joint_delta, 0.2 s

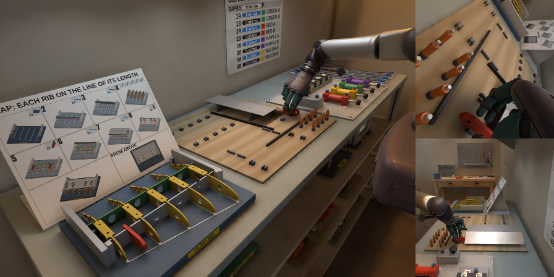R joints 70 92 79 47 -43 84 -123, 545 -348 44, 28 1 -96, 2 100 2, 24, tips 15 28 124, 23 66 125, 6 66 125, -10 40 66, -21 39 59. Torso joints 765. Base. Camera 76 590 444, 63 -62 -46, -72 -69 -7

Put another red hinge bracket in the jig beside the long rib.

R503501499506499497500491t500505500i500495500m500496500r500500501l500499500 B500500500
